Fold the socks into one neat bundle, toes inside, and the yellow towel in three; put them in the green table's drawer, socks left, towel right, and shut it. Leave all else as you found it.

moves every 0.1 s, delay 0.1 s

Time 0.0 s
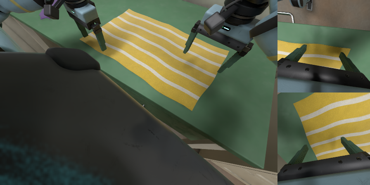C564 R551564308499600501427499568110e581541244 L455571341500600500428500569110e384541323 E542563

hold
R500497500 L500497500
R500490500e498492499 L500491500e499491499
R500482500e497483498 L500483500e499481498
R499476500e496477498 L500477500e498473498
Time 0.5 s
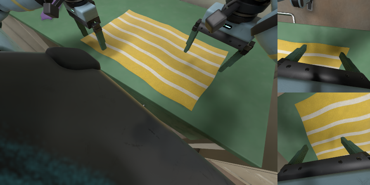C564 R551563309499600501427499568110e581542244 L456571341500600500428500569110e385542324 E542564

R499475500e496477499 L500475500e498470498
R500479500e497481499 L500479500e498475498
R501484500e498485498 L500484500e498480498
R500484500e497485498 L500484500e498479498
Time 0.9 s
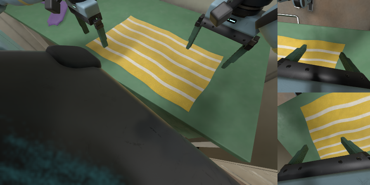C564 R553561310499600501427499568110e581540246 L457569343500600500428500569110e386538325 E542563

R500483500e497483498 L500482500e498475498
R500482500e497481498 L500481500e498473497
R500483500e498481498 L500483500e497471498
R500487500e498484498 L500487501e498474498
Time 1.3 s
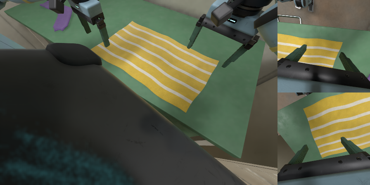C564 R554562312499600501427499568110e581541247 L459570345500600501428500569110e387536326 E542563

R501495500e499492498 L501494500e499483499
Le499494499
hold
hold
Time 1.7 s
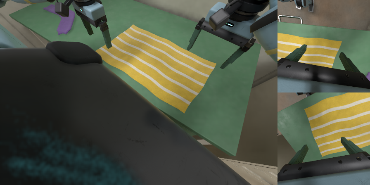C564 R555565313499600501427499568110e582541247 L460572346500600500428500569110e387533326 E542563

hold
R507499495e509496494
R517500488500500500489e520493486
R529499480e531488476
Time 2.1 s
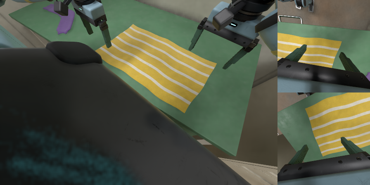C564 R557564311500600501427499568110e583541246 L460572346500600500428500569110e387532326 E542563

R538499474500500500477e537483468
R543498470e538481462
R543497469499500500486e534477459
R542497470e528474460
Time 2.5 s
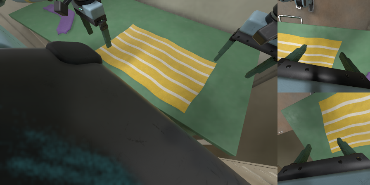C564 R574564300500600501427499568079e598534232 L460572346500600500428500569110e387532326 E542563

R542497470499500501487e524475460
R543498470e521487461
R543497470500500500489e518497464
R542496471e515501467
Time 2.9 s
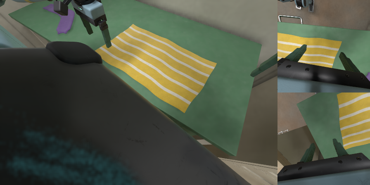C564 R593563286499600500427499568053e609525214 L460572346500600500428500569110e387533326 E542563

R540497472e512502469
R531499478e509502477
R521499485e505500485
R511499493
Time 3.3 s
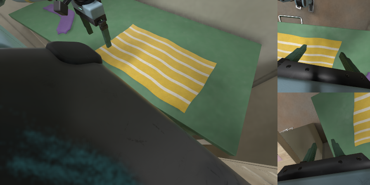C564 R608562275500600501427499568048e614526201 L460572346500600500428500569110e387533326 E542563

hold
hold
hold
E498499
E482495
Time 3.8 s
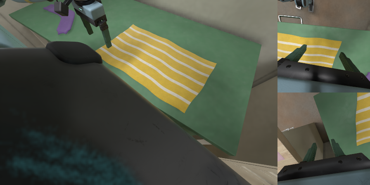C564 R610562274500600500427500568048e615526199 L460572346500600500428500569110e387532326 E542563

E452486
E418476
E392468
E381465
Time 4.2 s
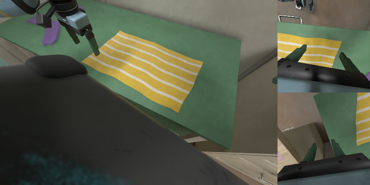C561 R601563291500600500417500555048e619527218 L441573337500600500417500556110e373533305 E533561

E388467
E412474
E447484
hold
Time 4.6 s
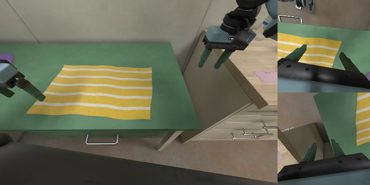C553 R562566329500600500401500510048e611530272 L399576296500600500401500511110e353536236 E505552

hold
hold
hold
hold
hold
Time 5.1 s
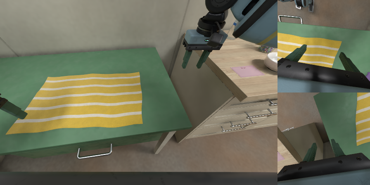C552 R553566334500600500400500502048e607530281 L393576287500600500400500503110e352537223 E500551

L506499505500500500491
L513498512500500500482
L522495521
L529495528500499500490
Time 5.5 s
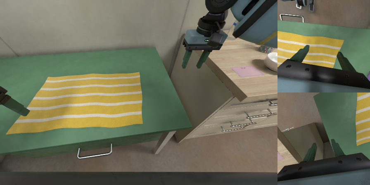C552 R553566334500600500400500502048e607530282 L397576290499600500400499503092e354524225 E500551

L533494532
L535494534500500499491
L537494534
L537494534501500499491
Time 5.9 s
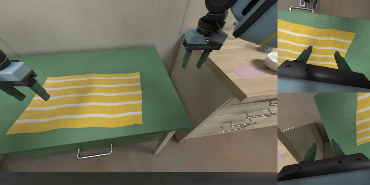C552 R553566334500600500400500502048e607530282 L412573304499600499400499502074e367502242 E500551

L537493535
L538493535501500499491e529496538
L538494534e523510538
L537494534500500499493e521517538
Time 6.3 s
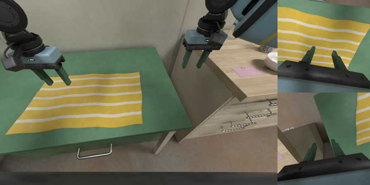C552 R553566334500600500400500502048e607530282 L428570319499600500400499502056e381495258 E500551

L535494534e522519537
L535494533e524520535
L529496526e520518527
L520497518e514514518
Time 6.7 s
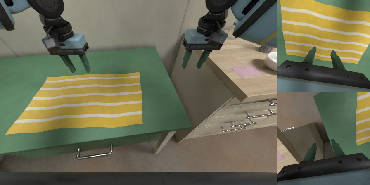C552 R553566334500600500400500502048e607530281 L444567333500600499400500502049e392503275 E500551

L510498510e507509510
L503500503
L500500501
hold
hold
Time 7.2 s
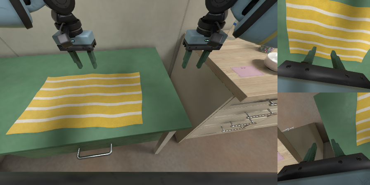C552 R553566334500600500400500502048e607530282 L448567336500600499400500502049e396507280 E500551

hold
B500502500
B501505501
B501507501
B501508501
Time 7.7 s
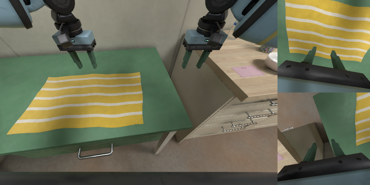C552 R553566334500600500400500502048e607530281 L448567336500600500400500502049e396507280 E500551

B502510501
B502512501
B502514502
B503516502
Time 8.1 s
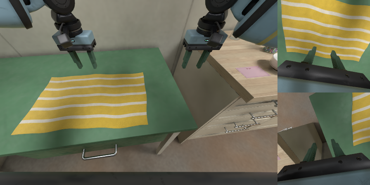C552 R553566334500600500400500502048e608530281 L448567336500600500400500502049e397507280 E500551

B503518502
B503519502
B503521503
B504523503
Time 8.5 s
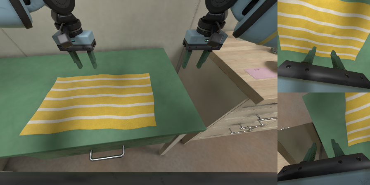C552 R553566334500600500400500502048e608530281 L448567336500600500400500502049e397507280 E500551

B504525503
B504526503
B504527503
B504528503
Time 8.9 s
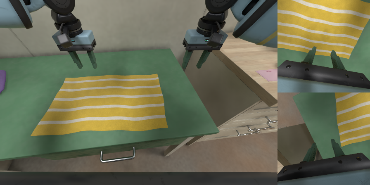C552 R553566334500600500400500502048e608530281 L448567336500600500400500502049e398507280 E500551

B505530504
B505531504
B505533504
B505534504
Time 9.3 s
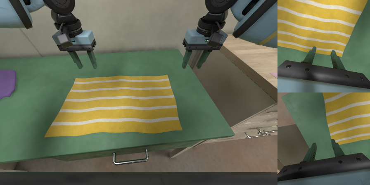C552 R553566334500600500400500502048e609530281 L448567336500600500400500502049e398507280 E500551

B506535504
B506535504
B506537504
B506537505
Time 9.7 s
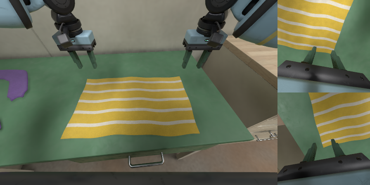C552 R553566334500600500400500502048e609530281 L448567336500600500400500502049e398507280 E500551

B506537505
B506539505
B506539504
B506539505
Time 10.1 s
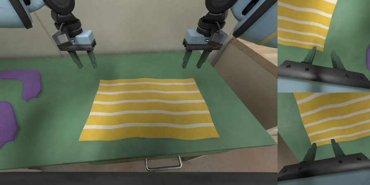C552 R553566334500600500400500502048e609530281 L448567336500600500400500502049e398507280 E500551

B506539505
B506540505
B506540504
B506540505
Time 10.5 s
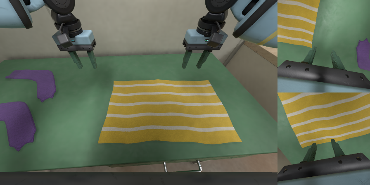C552 R553566334500600500400500502048e609530281 L448567336500600500400500502049e399507280 E500551

B506540505
B507540505
B507539505
B506539505
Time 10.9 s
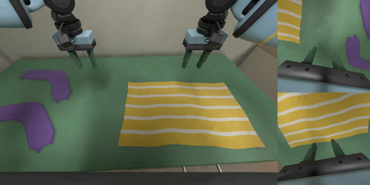C552 R553566334500600500400500502048e609530281 L448567336500600500400500502049e399507280 E500551

B506539504
B506538504
B506537505
B506537505
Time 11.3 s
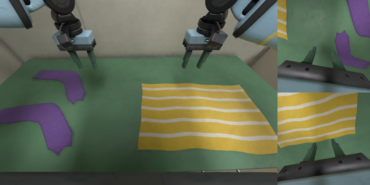C552 R553566334500600500400500502048e609530281 L448567336500600500400500502049e399507280 E500551

B505536504
B505535504
B505534504
B505533504
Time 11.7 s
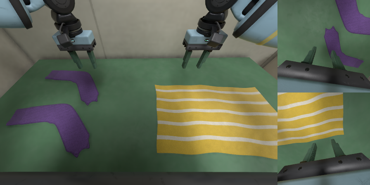C552 R553566334500600500400500502048e609530281 L448567336500600500400500502049e398507280 E500551

B505532504
B505530504
B505529503
B505528503
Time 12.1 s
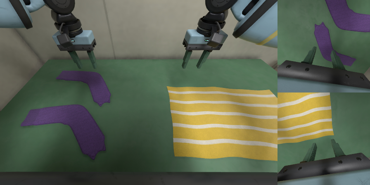C552 R553566334500600500400500502048e609530281 L448567336500600500400500502049e398507280 E500551

B504526503
B504525503
B504523503
B503521503
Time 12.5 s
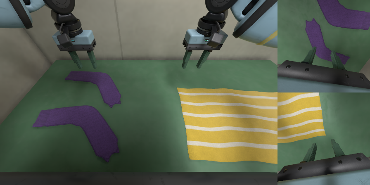C552 R553566334500600500400500502048e608530281 L448567336500600500400500502049e398507280 E500551

B503520502
B503518502
B503517502
B502515502
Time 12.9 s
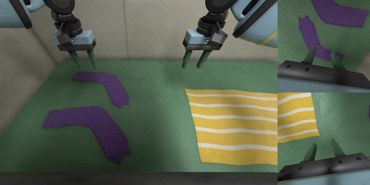C552 R553566334500600500400500502048e608530281 L448567336500600500400500502049e397507280 E500551

B502513502
B502511501
B502509501
B501507501
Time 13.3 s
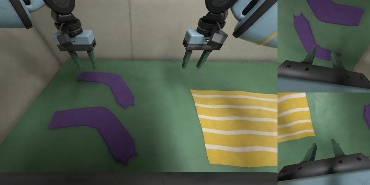C552 R553566334500600500400500502048e607530281 L448567336500600500400500502049e397507280 E500551

B500505501
hold
hold
hold
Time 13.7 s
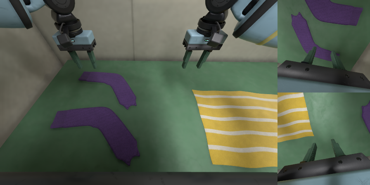C552 R553566334500600500400500502048e607530282 L448567336500600500400500502049e396507280 E500551

hold
hold
hold
hold
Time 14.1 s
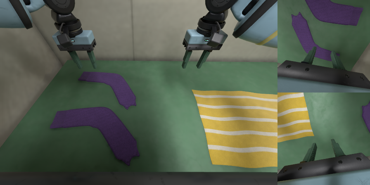C552 R553566334500600500400500502048e607530282 L448567336500600500400500502049e396507280 E500551

hold
B500496500
B500490500
B500484500
B499478500
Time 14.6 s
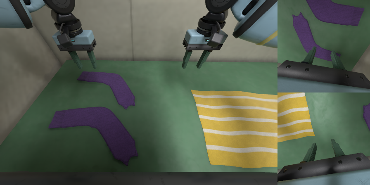C552 R553566334500600500400500502048e607530281 L448567336500600500400500502049e396507280 E500551

B499473500
B500470500
B500467500
B499466501
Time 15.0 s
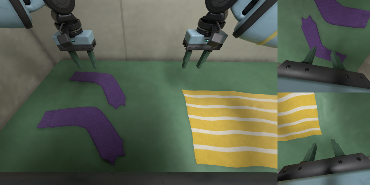C552 R553566334500600500400500502048e605530282 L448567336500600500400500502049e395507280 E500551

B499467501
B500469500
B500472500
B499477500
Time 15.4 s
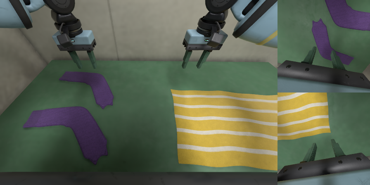C552 R553566334500600500400500502048e605530282 L448567336500600500400500502049e395507280 E500551

B499482500
B500488500
hold
hold
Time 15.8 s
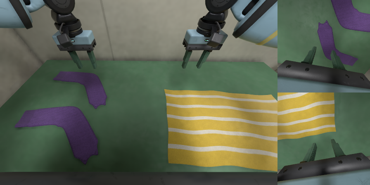C552 R553566334499600500400499502048e606530282 L448566336500600500400500502049e396507280 E500551

hold
hold
hold
hold
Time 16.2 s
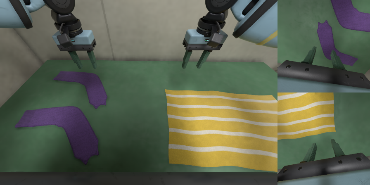C552 R553566334500600500400500502048e607530282 L448567336500600500400500502049e396507280 E500551

hold
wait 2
L499499500
L497498501501500500500
L495497501
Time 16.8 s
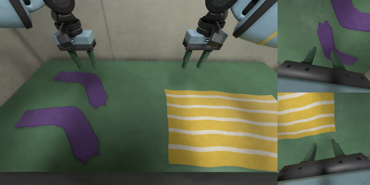C552 R553566334500600500400500502048e607530281 L448566336500600500400500502049e396507280 E500551

L493496501502500500500e496495495
L490495501503500500500e495492492
L488493501503500500500e493492490
L486493501503500499500e492493490
